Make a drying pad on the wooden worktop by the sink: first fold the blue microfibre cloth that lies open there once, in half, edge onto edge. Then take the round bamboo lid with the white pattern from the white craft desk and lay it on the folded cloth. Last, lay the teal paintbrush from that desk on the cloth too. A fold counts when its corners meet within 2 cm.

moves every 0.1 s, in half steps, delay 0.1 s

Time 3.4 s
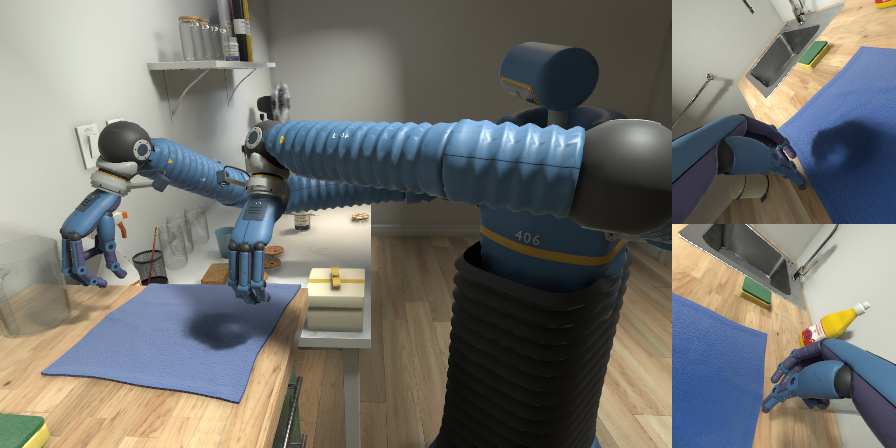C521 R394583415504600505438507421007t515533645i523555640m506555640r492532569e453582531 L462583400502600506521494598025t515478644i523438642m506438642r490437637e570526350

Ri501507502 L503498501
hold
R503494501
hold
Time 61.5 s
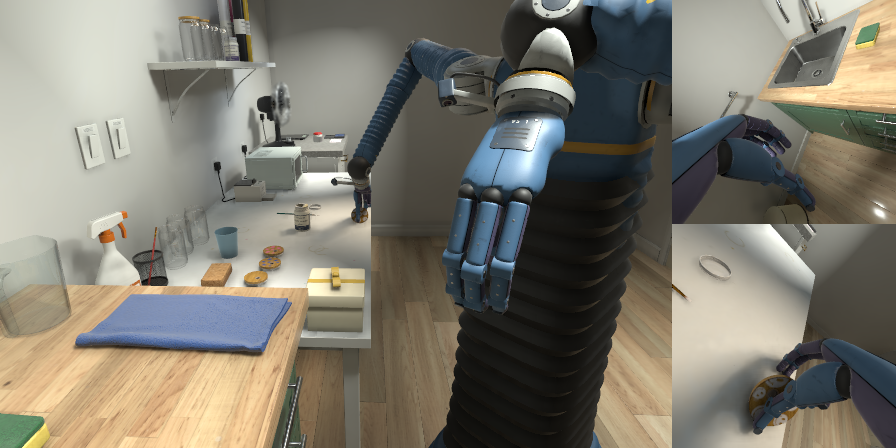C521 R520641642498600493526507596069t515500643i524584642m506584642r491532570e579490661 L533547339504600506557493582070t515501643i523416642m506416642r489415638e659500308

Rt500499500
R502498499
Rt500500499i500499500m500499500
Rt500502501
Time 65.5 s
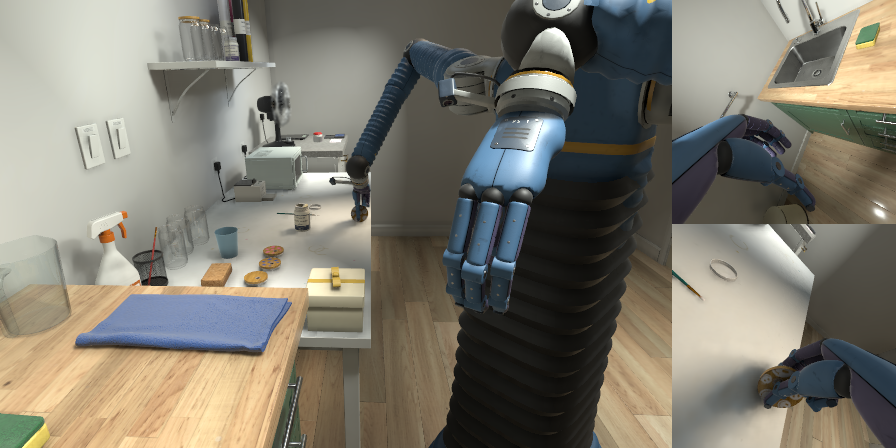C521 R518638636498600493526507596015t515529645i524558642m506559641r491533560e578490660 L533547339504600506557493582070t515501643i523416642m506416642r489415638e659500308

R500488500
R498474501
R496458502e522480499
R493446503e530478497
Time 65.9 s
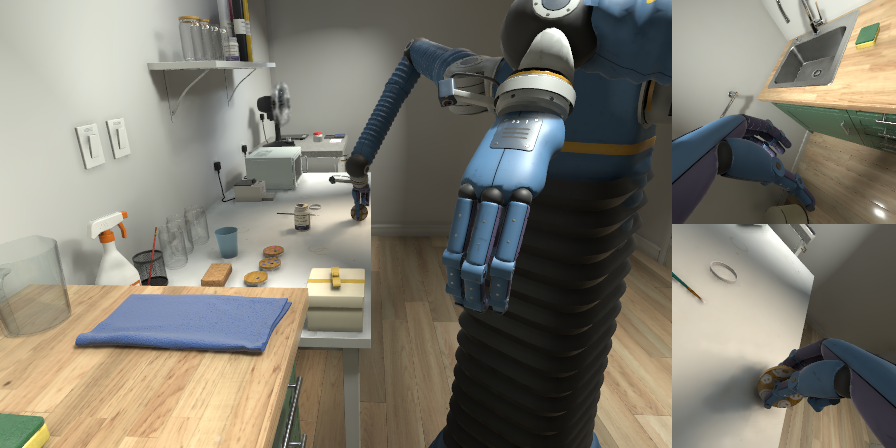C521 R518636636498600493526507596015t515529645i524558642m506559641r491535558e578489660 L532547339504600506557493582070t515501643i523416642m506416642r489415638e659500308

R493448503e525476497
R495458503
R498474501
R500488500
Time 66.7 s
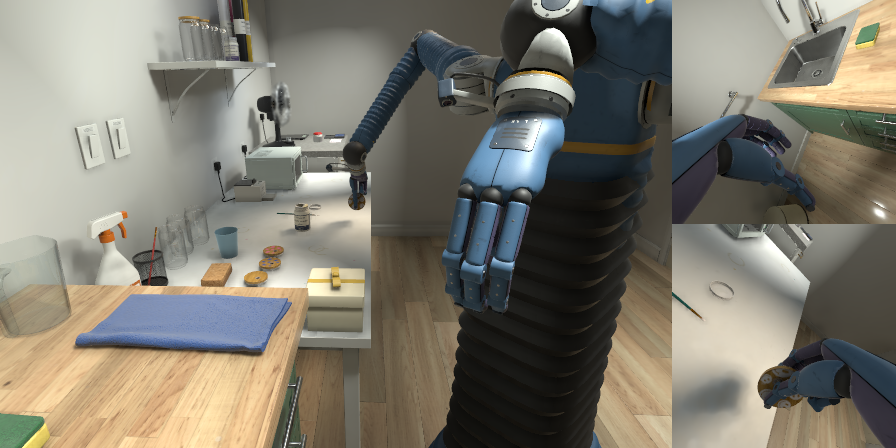C521 R516626636498600493526507596015t515529645i524558642m506559641r491535558e584483659 L532547339504600506557493582070t515501643i523416642m506416642r489415638e659500308

R478478495500492500500
R453460489500484500500e486492498
R431444484498478501500e485490496
R411430479499472503500e478486495
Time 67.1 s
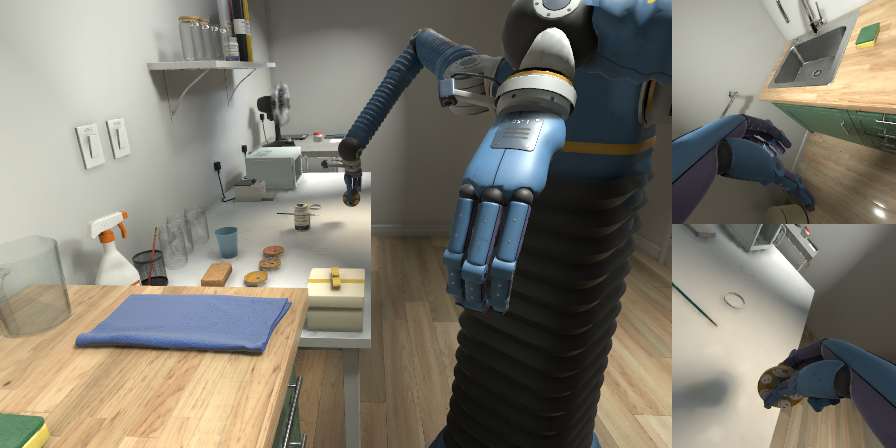C521 R506619634499600493516507599015t515529645i524558642m506559641r491535558e582481659 L533547339504600506557493582070t515501643i523416642m506416642r489415638e659500308

R402426473501470502500e469488495
R398428461500470500500e455496494
R399438448500470500500e446508497
R402448431501472502500e435516497
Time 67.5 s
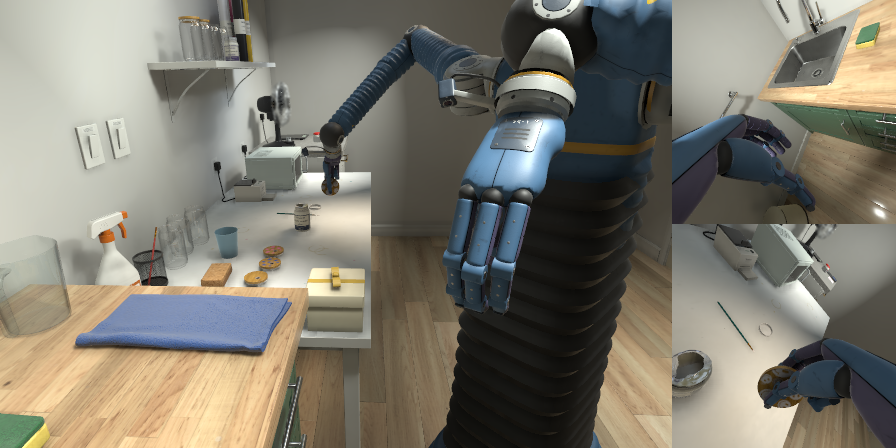C521 R485605626501600493494507600015t515529645i524558642m506559641r491535558e573480658 L533547339504600506557493582070t515501643i523416642m506416642r489415638e659500308

R403456419499474503500t500516499r500501499e421524492
R405462414498474501500e416530490
R404462412500474500500e413534487
R406462411501476502500e411536484
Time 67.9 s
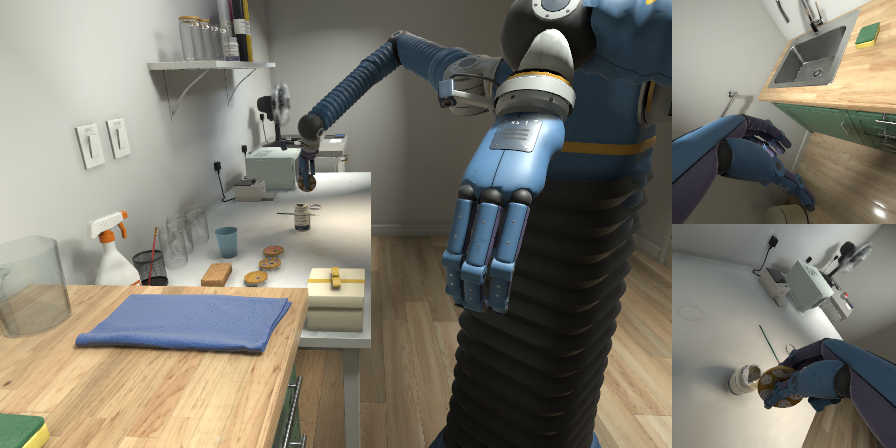C521 R464597609503600493475507597015t514529645i524557641m506559641r491536557e557485656 L532547339504600506557493582070t515501643i523416642m506416642r489415638e659500308

R408464410499476503500e411536479
R412464406499476503500e409538474
R416466400501476502500e405544471
R423472395500478500500e403546466
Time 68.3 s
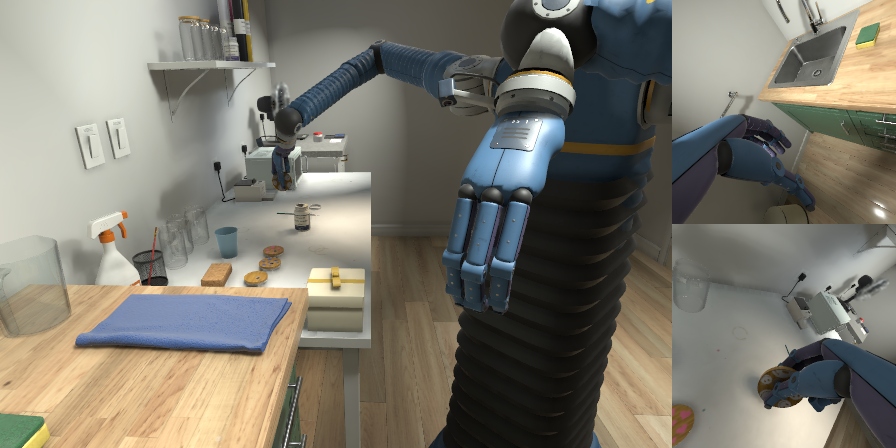C521 R447591592503600494461507592015t514529645i524557641m506559641r491536557e543490653 L533547339504600506557493582070t515501643i523416642m506416642r489415638e659500308

R427474390498478501500e405546460
R432476386498478501500e403548452
R434476385501478502500e407548451
R436476382501478502500
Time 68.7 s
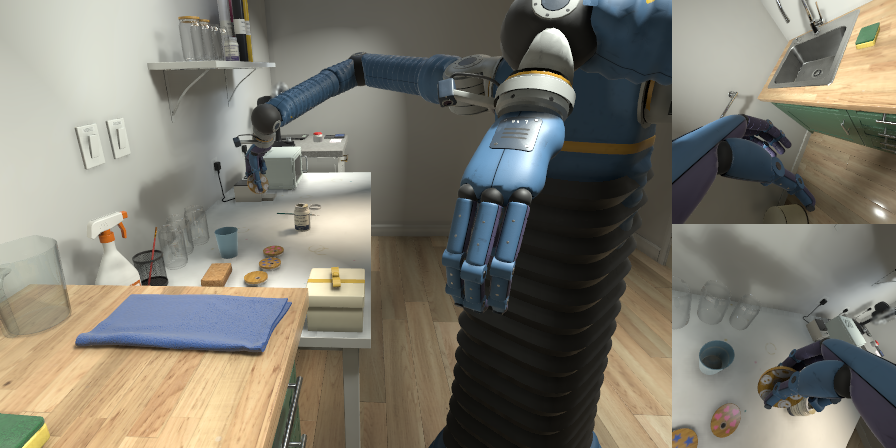C521 R430586565505600494445507583015t514529645i524557641m506559641r491536557e518503642 L532547339504600506557493582070t515501643i523416642m506416642r489415638e660500308

R438476381499480503500
R446480379498480501500
R454484376498480501500
R461488373500480500500
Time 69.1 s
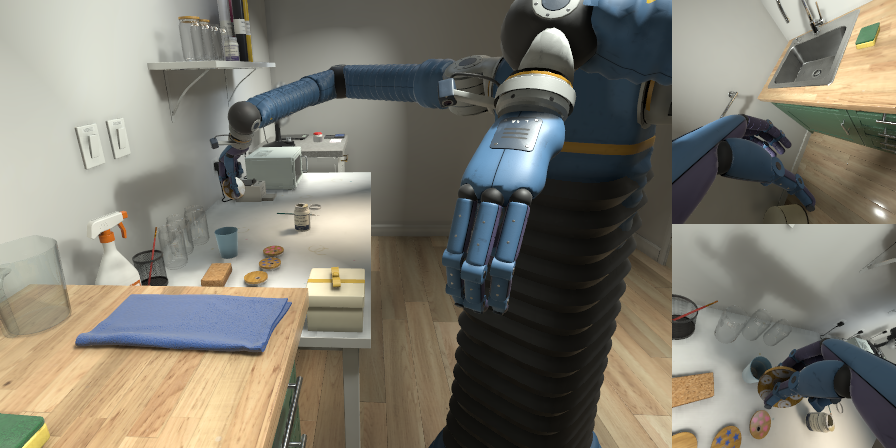C521 R418583540506600494433508574015t514529645i524557641m506559641r491536557e500512628 L532547339504600506557493582070t515501643i523416642m506416642r489415638e660500308

R466488370500482500500
R468490369498482501500
R470490368498482501500e429538407
R472492368498482501500e430528400
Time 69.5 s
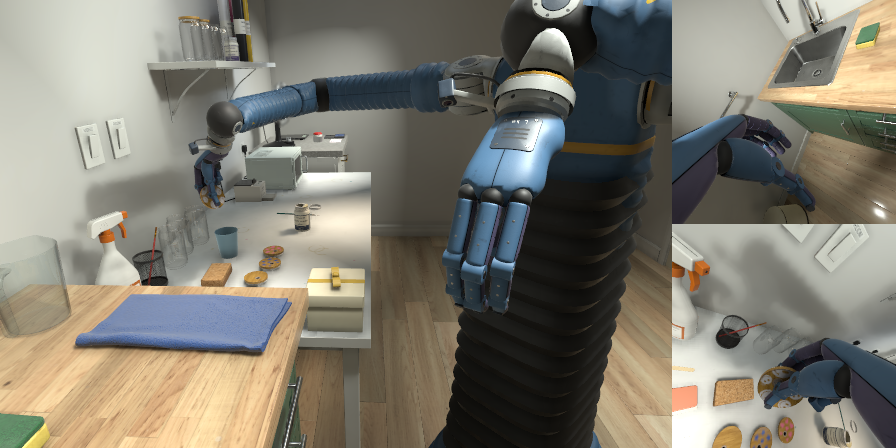C521 R411581513507600495424509564015t514529645i524557641m506559641r491536557e484521610 L532547339504600506557493582070t515501643i523416642m506416642r489415638e660500308

R476490368498482501500e435526398
R483494369498482501500
R492494367498484501500
R500496366500484500500
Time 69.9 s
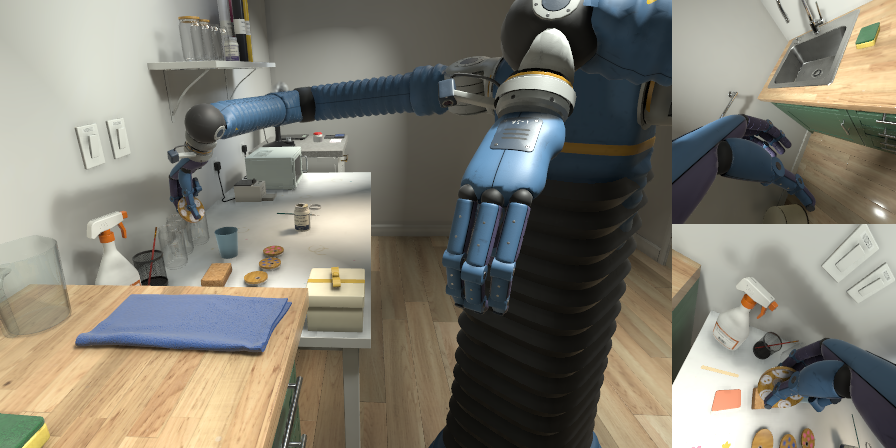C521 R406581485508600495416510554015t514529645i524557641m506559641r491536557e472526589 L533547339504600506557493582070t515501643i523416642m506416642r489415638e660500308

R503498364500484500500
R505498363498486501500
R509500366498486501500
R513502371498486501500t502517499m500492498
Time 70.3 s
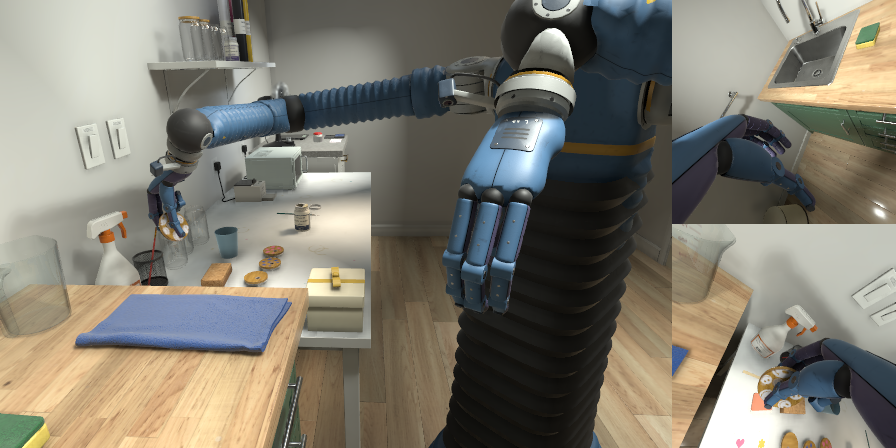C521 R407581460509599496412510546015t514529645i524557641m506559641r491536557e465530572 L532547339504600506557493582070t515501643i523416642m506416642r489415638e660500308

R515506374498488501500
R520510381498492501500
R524512385500494500500
R526514389500494500500
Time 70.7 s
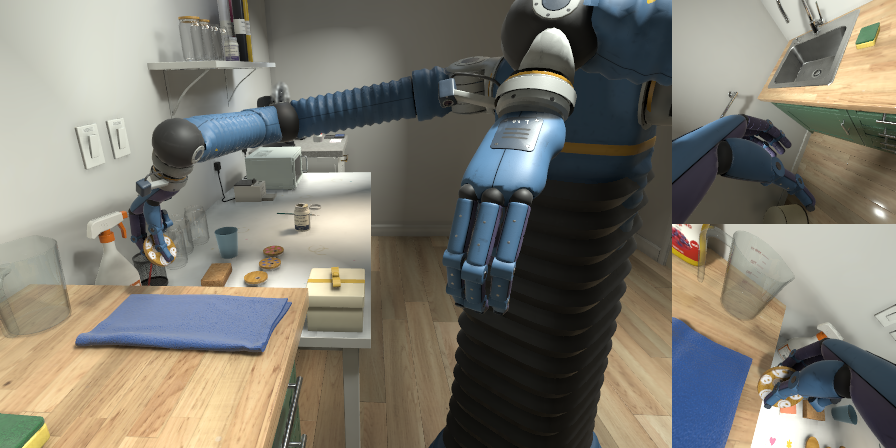C521 R410584434510599496409511539014t515529645i524558642m507559642r491536557e461533550 L533547339504600506557493582070t515501643i523416642m506416642r489415638e660500308

R527514393498494501500
R525514402499494503500
R523512417
R517508441498496501500
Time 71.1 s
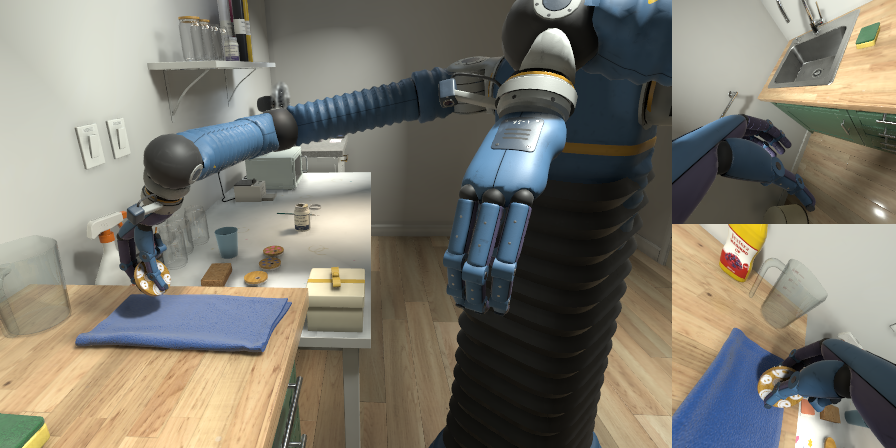C521 R414587412510599497407511535014t515529645i524558642m507559642r491536557e460536529 L533547339504600506557493582070t515501643i523416642m506416642r489415638e660500308

R510502465
R505498487
hold
hold
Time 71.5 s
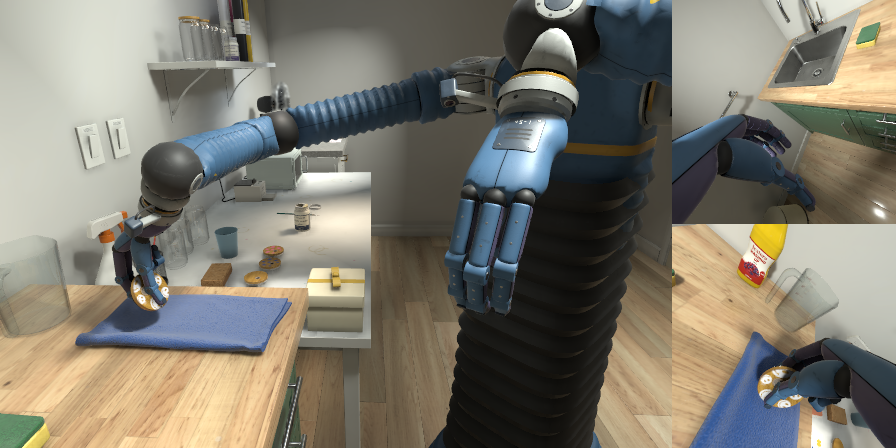C521 R416589405510599496407511534014t515529645i524558642m507559642r491536557e461536521 L533547339504600506557493582070t515501643i523416642m506416642r489415638e660500308

R501496502
hold
R499496503
hold
Rm499491496
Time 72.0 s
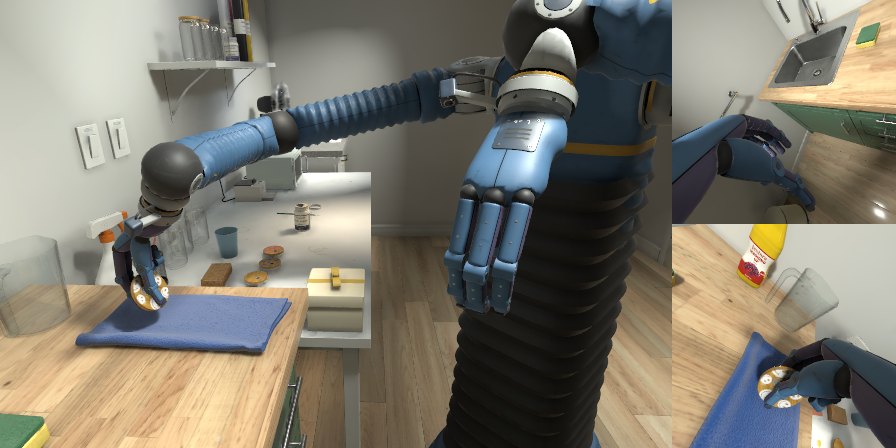C521 R416589405510599496407511534014t515529645i524558642m507559642r491536557e461536521 L533547339504600506557493582070t515501643i523416642m506416642r489415638e660500308

hold
hold
R503504501
R503512501
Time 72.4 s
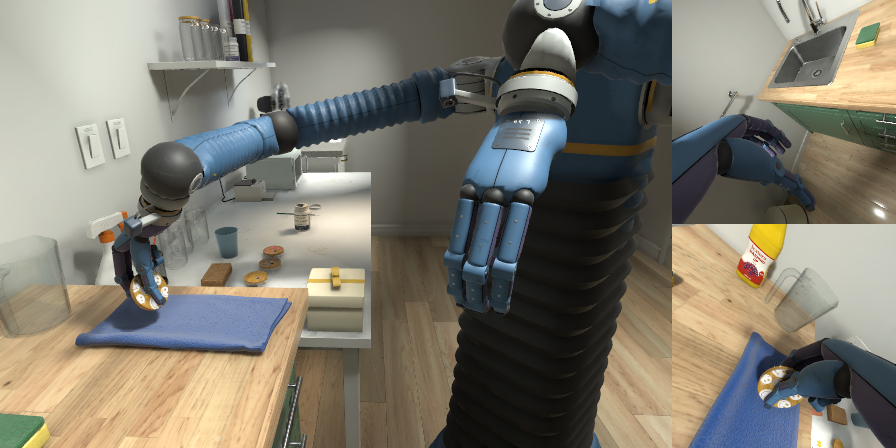C521 R416589405510599496407511534014t515529645i524558642m506558642r491536557e461536522 L533547339504600506557493582070t515501643i523416642m506416642r489415638e660500308

R501524502
R501528502
R501526502
R503516501
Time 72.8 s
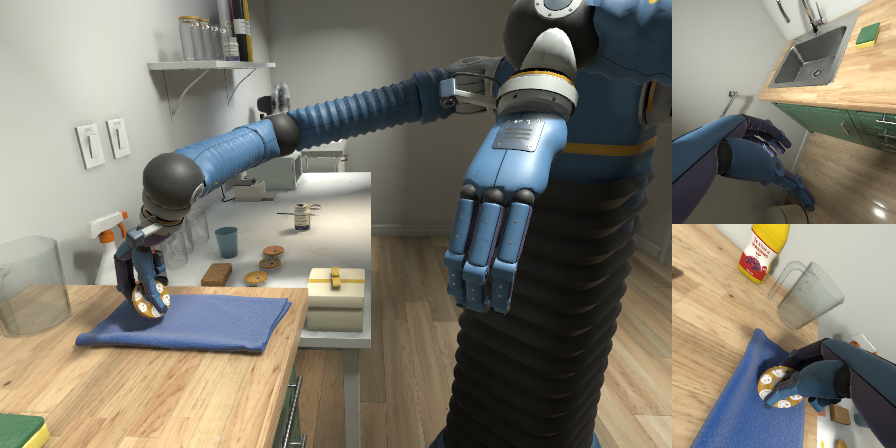C521 R416594405510599496407511534014t515529645i524558642m506558642r491536557e461539521 L533547339504600506557493582070t515501643i523416642m506416642r489415638e660500308

R503506501
R503500501
hold
hold
hold
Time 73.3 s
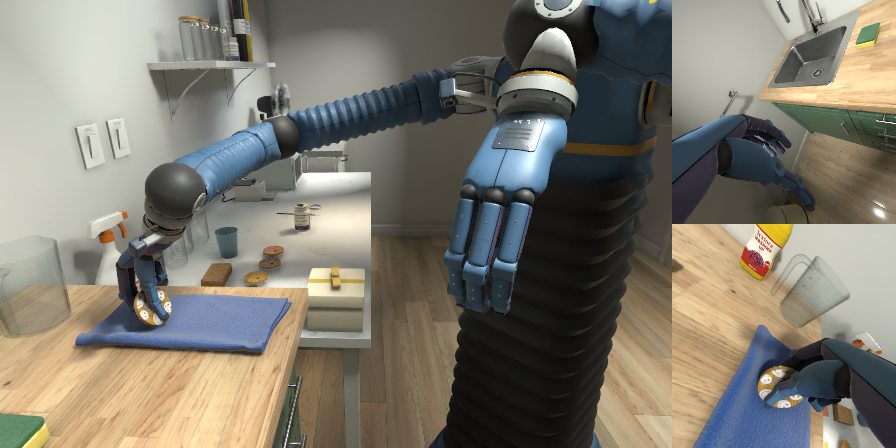C521 R416597405510599496407511534014t515529645i524558642m506558642r491536557e461540521 L533547339504600506557493582070t515501643i523416642m506416642r489415638e660500308

R501496502
R499496503
R497496503
R497496503t501513499i498494498m500493497
R497496503t500504500i499498499m500498499
R497496503t500499500i501500500m500501500
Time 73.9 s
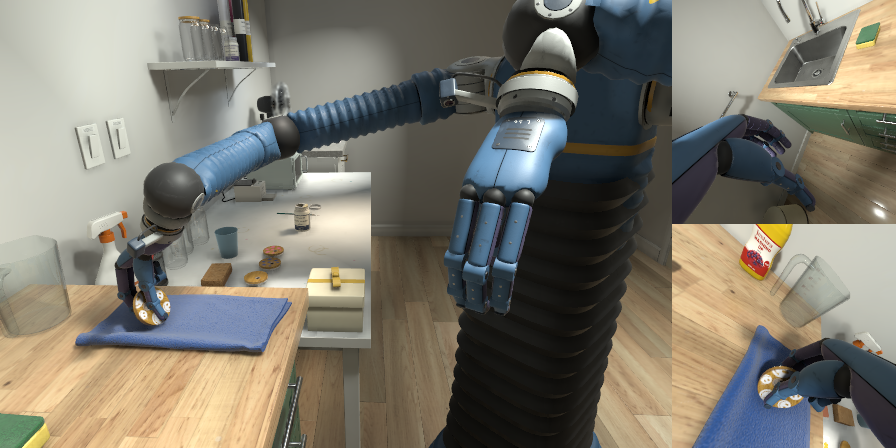C521 R415597405510599496407511534014t515529645i523558642m506558642r491536557e461539522 L533547339504600506557493582070t515501643i523416642m506416642r489415638e660500308

R495496504i501501500
R495496504
R497496503
R497496503t500499501i500501500m500501500
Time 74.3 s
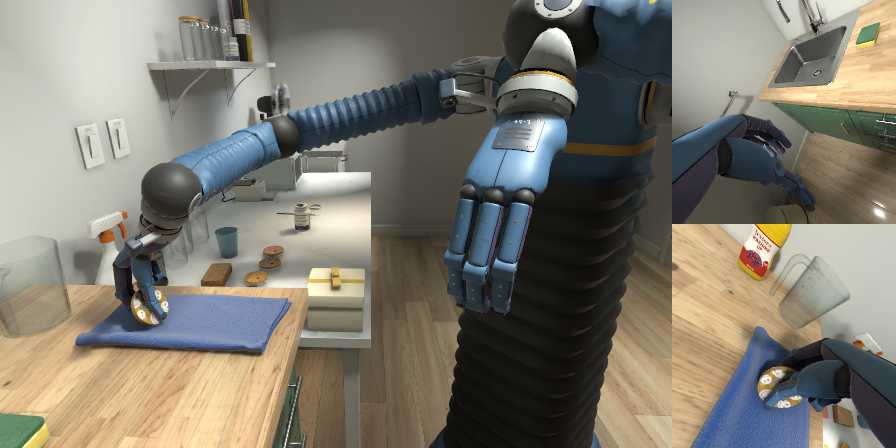C521 R414597406510599496407511534018t515527645i524559642m506560642r491536557e461539522 L533547339504600506557493582070t515501643i523416642m506416642r489415638e660500308

R495496504t500494501i500505500m500505500r500499501
R495496504t500495500i500502500m500502500r500498504
R497496503t500494499i500504500m500504500r500498505
R497496503t500495499i500503500r500498507
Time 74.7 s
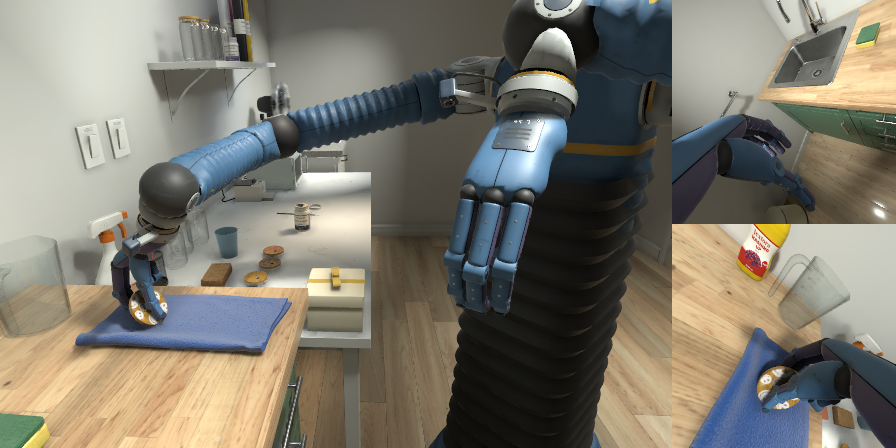C521 R413597406510599496407511534026t515523646i524563642m506564643r491535559e461539522 L533547339504600506557493582070t515501643i523416642m506416642r489415638e660500308

R495496504t500493499i500507500m500506499r500498507
R495496503t500497499i500502500m500501499r500498506
R496496502t500495500i500504500m500503500r500499504
R497496503t500498500r500499503
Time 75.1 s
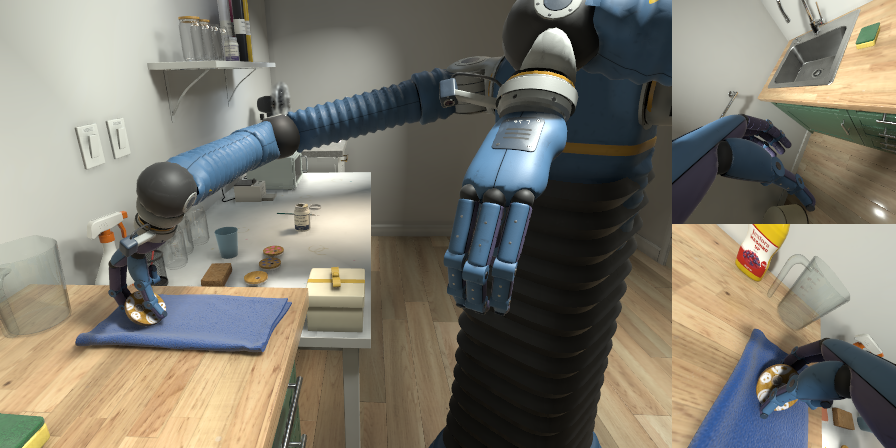C521 R412596407510599496407511534037t514516644i524568642m507568642r491532568e461539522 L533547339504600506557493582070t515501643i523416642m506416642r489415638e660500308

R497496503t500494499i500506500m500505500
R495494504t500498500i500502500m500502500r500500501
R495494504t501495500i500504500m500504500
R492492506t500498500i500501500m500501500
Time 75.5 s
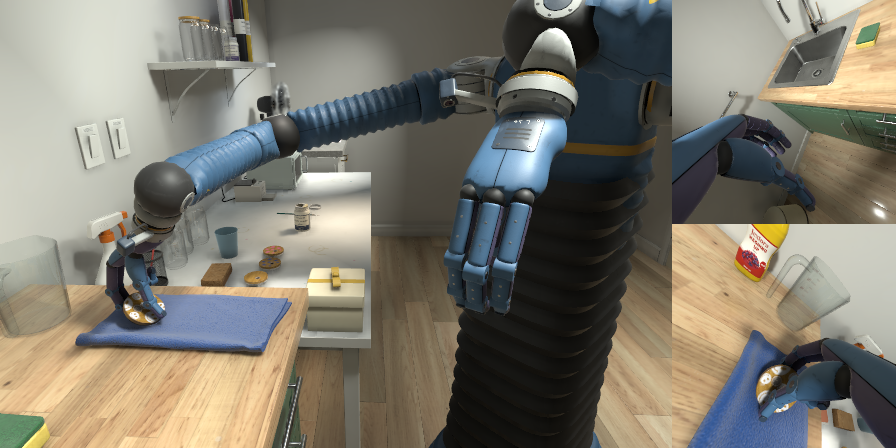C521 R411596407510599496407511534045t514512644i524573642m507571642r491531570e461539522 L533547339504600506557493582070t515501643i523416642m506416642r489415638e660500308

R490490507t500495499i500504500m500505500
R490484507t500493499i500507500m500507500
R492466506t500490499i500510500m500510500
R495446503t500490499i500509500m500509500
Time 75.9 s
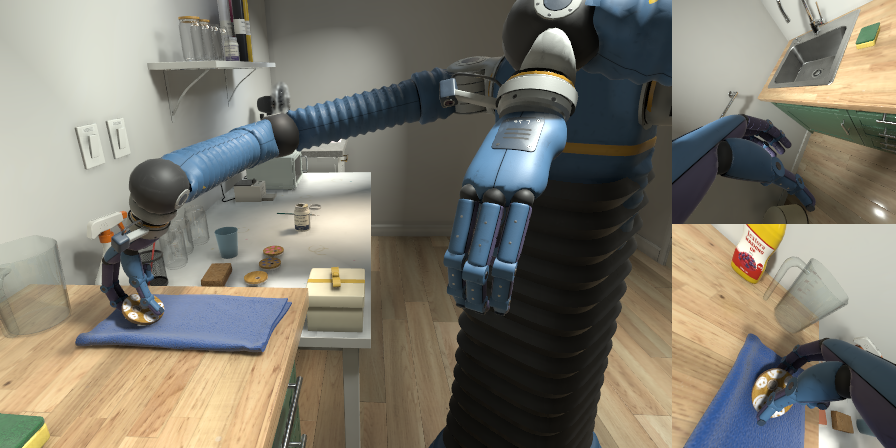C521 R409595408510599496407511534055t515507644i524577642m507577642r491531570e461538523 L533547339504600506557493582070t515501643i523416642m506416642r489415638e660500308

R498442501t500494499i500504500
R501452502m500502500
R501472502
hold
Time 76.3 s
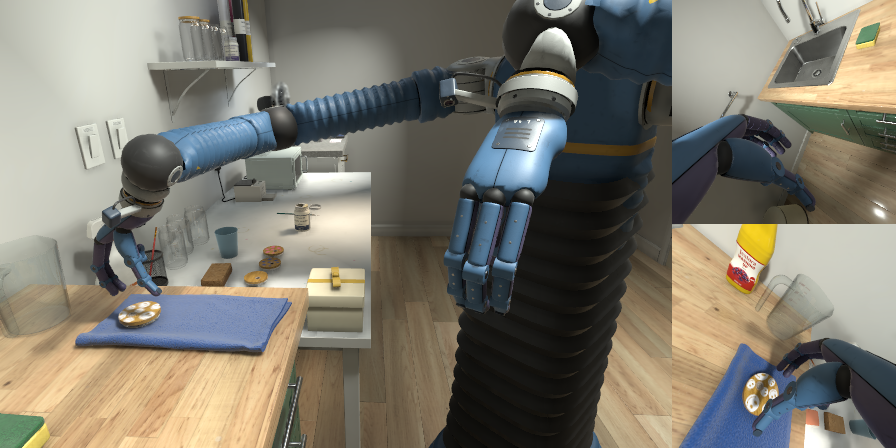C521 R408584408510599496407511534072t515498642i524585642m507585642r491531570e460533523 L533547339504600506557493582070t515501643i523416642m506416642r489415638e660500308

R503496501
hold
hold
hold
R500496515500502500500t500501500i500498500m500498500
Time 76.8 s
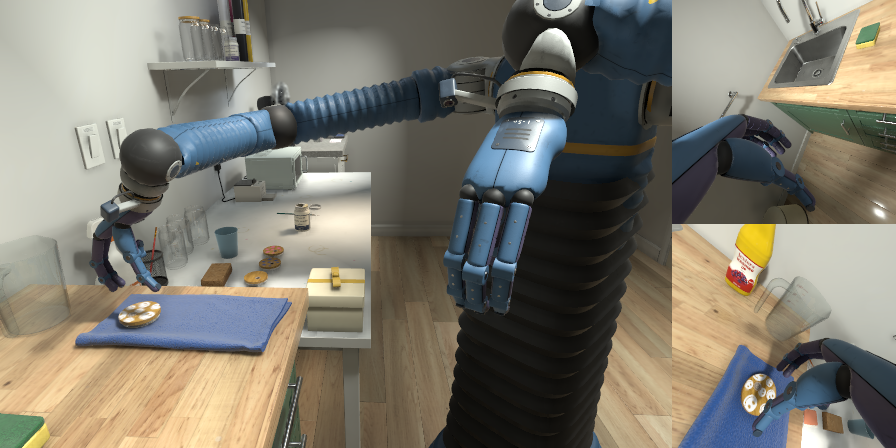C521 R408584408510599496407511534072t515498642i524585642m507585642r491531570e460533523 L533547339504600506557493582070t515501643i523416642m506416642r489415638e660500308

R500494533500504500500t500505501i500495500m500495500
R499490564500508500500t500508501i500492500m500492500
R498488591500512500500t500510501i500490500m500490500
R495486617500516500500t500511501i500489500m500489500
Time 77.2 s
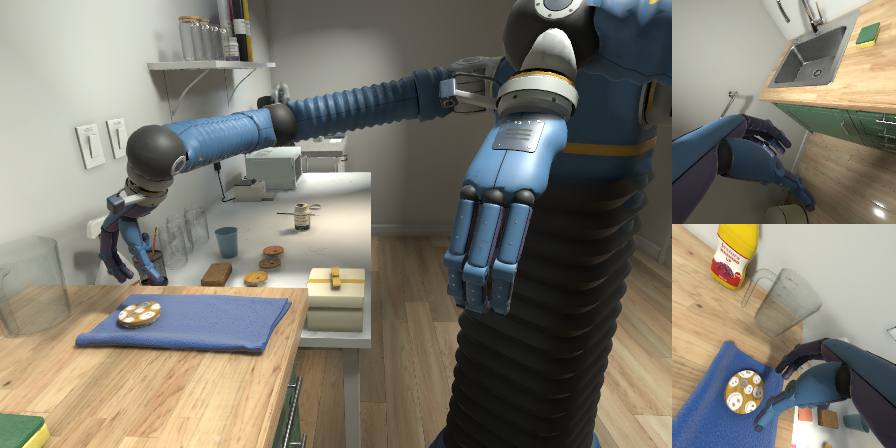C521 R407583417510599496408510538060t515504643i524578642m507579642r491531570e460533529 L533547339504600506557493582070t515501643i523416642m506416642r489415638e660500308

R495486632500520500500t500511501i500489500m500489500
R496488639502520499500t500511501i500489500m500489500e512502607
R498490638501520497500t500512500i500489500m500489500
R500494634501520497500t500501500i499499500m500499500
